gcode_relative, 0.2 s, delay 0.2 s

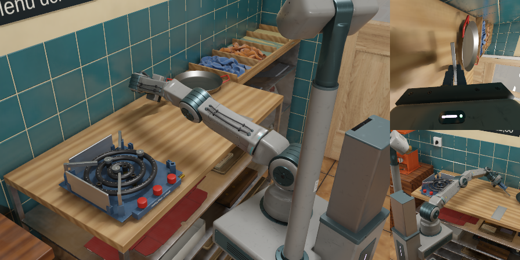R 831 -128 64, 22 -82 -52, 14 -50 85, 7. Base. Camera -450 825 845, 64 -56 -53, -65 -76 0

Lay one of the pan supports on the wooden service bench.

G91 G1 X0.4 Y-0.9 Z-0.8 A0.1 B0.1 C-0.1 S47.2
